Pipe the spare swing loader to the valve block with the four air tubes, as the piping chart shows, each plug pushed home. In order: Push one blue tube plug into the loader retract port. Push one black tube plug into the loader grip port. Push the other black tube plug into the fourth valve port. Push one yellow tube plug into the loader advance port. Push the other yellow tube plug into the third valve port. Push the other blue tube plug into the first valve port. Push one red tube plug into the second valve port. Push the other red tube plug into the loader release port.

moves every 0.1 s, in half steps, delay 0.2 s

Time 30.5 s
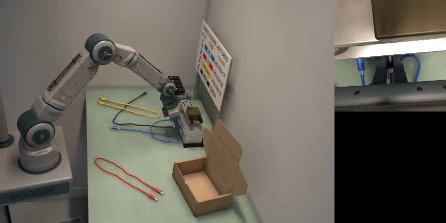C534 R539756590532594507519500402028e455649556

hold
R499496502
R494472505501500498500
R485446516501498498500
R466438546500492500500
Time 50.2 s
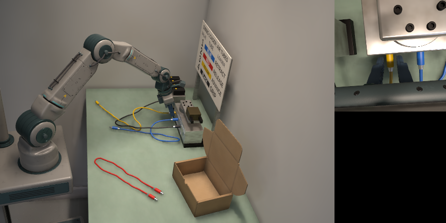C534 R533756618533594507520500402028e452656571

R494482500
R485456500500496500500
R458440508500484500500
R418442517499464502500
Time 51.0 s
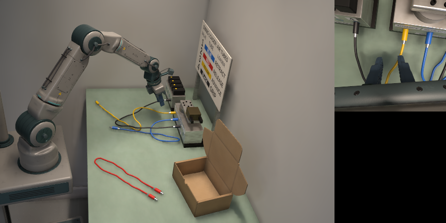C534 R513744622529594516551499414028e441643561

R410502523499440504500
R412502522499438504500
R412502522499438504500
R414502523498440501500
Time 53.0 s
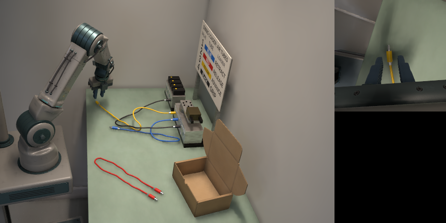C534 R439755640484597521580500560028e443643560

R498512499
R498528499
R496544499
R496548499499500502500
R499540498
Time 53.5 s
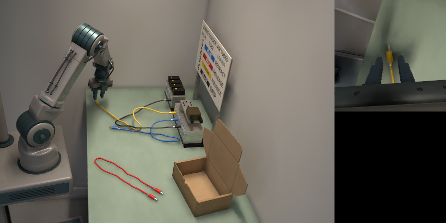C534 R438759640485597521580500560028e444645562

R501528498
R500514500
R498504499500500500472
hold
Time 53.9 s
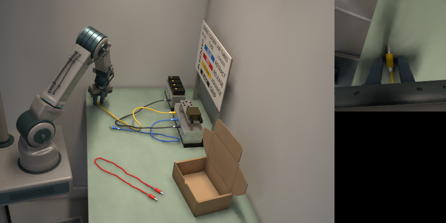C534 R438766640484596521580501560028e446648565

hold
hold
hold
hold
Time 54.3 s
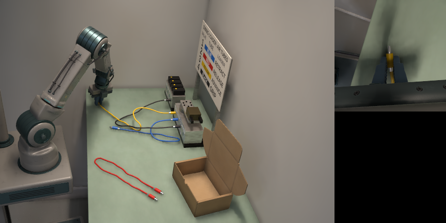C534 R438766640484596521580500560012e446648565

R503472505500502500500
R508440515500508500500
R523410534500526500500
R537406551500546500500
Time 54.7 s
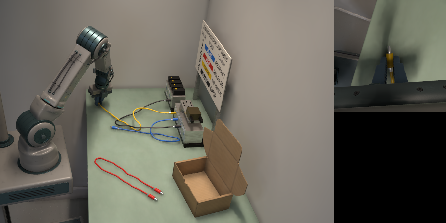C534 R439763640484596521581500559012e444646563

R549426569500556500500
R555458577500560500500
R565486571500560500500
R570496558501560498500
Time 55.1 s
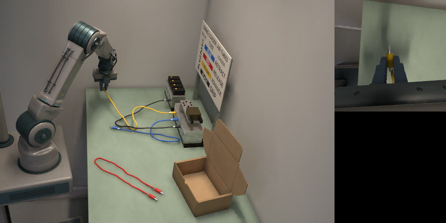C534 R446746651491596525595501530012e438644565

R579498536501560498500
R584500520501562498500
R586500505500562500500
R585500494500560500500
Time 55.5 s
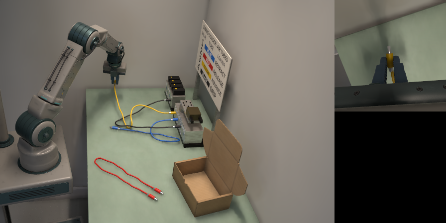C534 R461745662503597526599500488012e437648573

R586498486501560498500
R585500481501560498500
R585500481501560498500
R587500480500560500500
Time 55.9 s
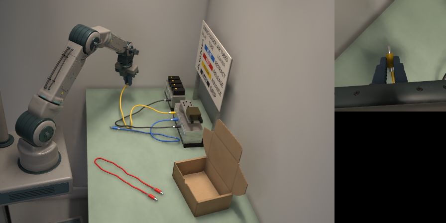C534 R479745661514597522585500447012e437651577

R592500479500562500500
R598508479500562500500
R604522481499560498500
R605538483499556498500
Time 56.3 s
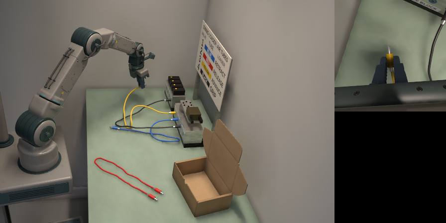C534 R497745656522597514554500416012e440657581

R579546492501540498500
R549542498501522498500
R519526499500510500500
hold
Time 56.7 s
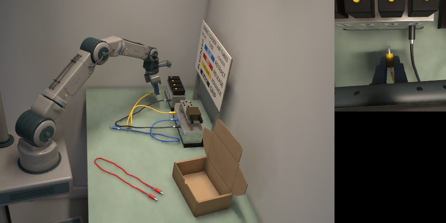C534 R516753654526597506523500403012e447670588

hold
R500498500
hold
hold
